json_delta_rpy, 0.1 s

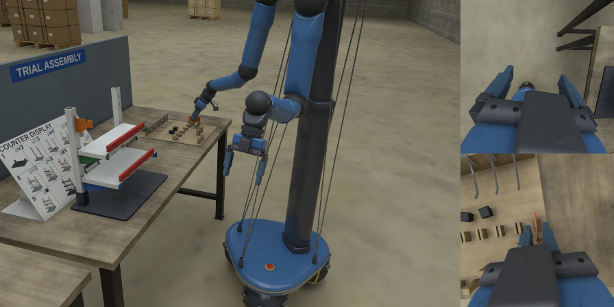R 334 -610 800, 43 -25 -87, -50 -87 0, 24. L 378 513 1007, 24 25 -94, 77 -64 3, 94. Base. Camera 683 1439 1537, -25 -87 -42, -97 25 4

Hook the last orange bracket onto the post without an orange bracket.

{"right": {"position": {"x": 0.1, "y": 0.0, "z": 0.0}, "rotation": {"roll": 0.1, "pitch": 0.5, "yaw": 0.0}, "grip": 0.00}}
